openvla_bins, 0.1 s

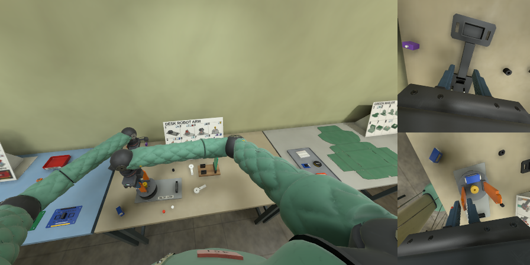R -307 262 683, 0 72 69, -8 -69 72, 16. L -434 161 973, 0 72 69, 14 69 -71, 42. Base. Camera 843, 1 -72 -69

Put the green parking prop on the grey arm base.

137 118 124 128 122 122 57 128 128 128 128 128 128 97 128 128 128
